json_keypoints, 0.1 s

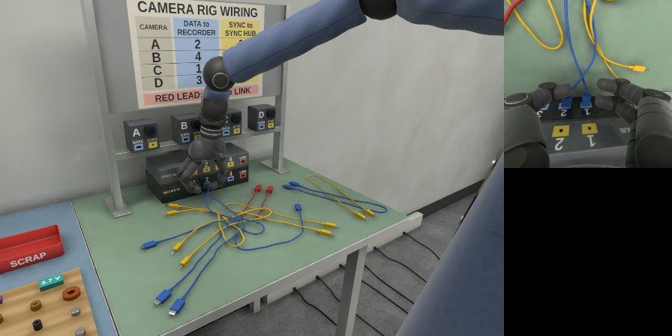R 924 -29 846, 13 13 -98, -3 99 13, 37, tips 0 -37 162, 15 23 160, -15 23 159. Base. Camera 63 336 1296, 78 -50 -38, -53 -85 2
{"arm": {"points": [908.4, -45.1, 964.0, 924.5, -57.5, 842.3, 922.9, -1.1, 849.7], "thumb": [0.0, -36.8, 162.1], "index": [15.2, 22.5, 159.5], "middle": [-15.2, 22.6, 159.2]}, "base": [0.0, 0.0, 0.000]}

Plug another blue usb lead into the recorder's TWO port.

{"arm": {"points": [908.2, -44.3, 964.3, 924.1, -50.5, 843.5, 922.8, -6.6, 849.2], "thumb": [0.0, -26.9, 155.8], "index": [15.2, 16.6, 157.0], "middle": [-15.2, 17.2, 157.2]}}
